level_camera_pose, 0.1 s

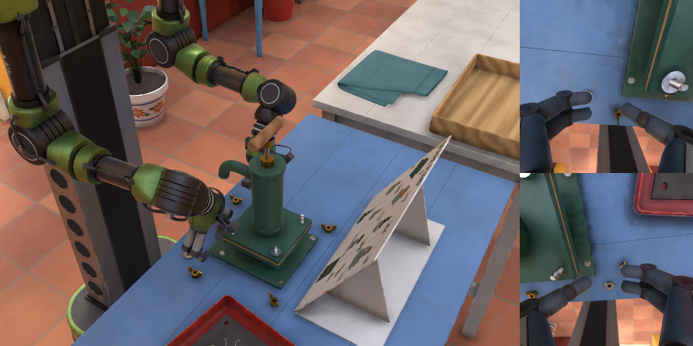R -120 893 811, 1 100 4, -57 4 -82, 35, tips 0 -27 129, 12 26 130, -12 26 131. L -11 913 1034, -2 100 -2, -54 -2 -84, 36, tips 0 27 130, 12 -26 131, -12 -26 131. Base. Camera 1737, -1 64 76, 100 1 0
R470723453501600504443504418035t500500500i500500500m500500500 L497728509498600498446498416036t500500500i500500500m500500500 B500500500

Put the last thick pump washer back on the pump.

R460731460500600502445501417035 L498733515500600499446499416036
